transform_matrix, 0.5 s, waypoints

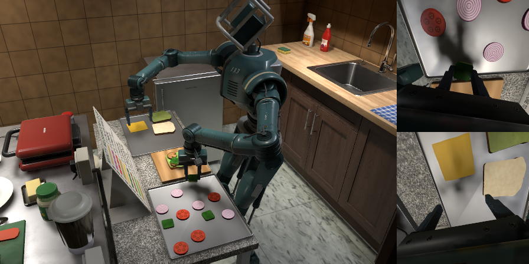R 532 -150 92, 0 0 -100, -99 -15 0, 100. L 365 291 50, 0 0 -100, 98 -20 0, 38. Base. Camera 601 1332 915, -21 -83 -52, -97 24 0
right matrix: 0.147 -0.989 -0.002 0.532 -0.989 -0.147 -0.002 -0.150 0.001 0.003 -1.000 0.092; gripper: 0.100
left matrix: 0.201 0.980 0.002 0.365 0.980 -0.201 -0.001 0.291 0.000 0.003 -1.000 0.050; gripper: 0.038
base: 0.000 0.000 0.000

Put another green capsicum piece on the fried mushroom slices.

right matrix: 0.149 -0.989 0.002 0.532 -0.989 -0.149 0.004 -0.151 -0.004 -0.002 -1.000 0.092
left matrix: 0.496 0.869 0.004 0.363 0.869 -0.496 0.001 0.168 0.003 0.003 -1.000 0.078
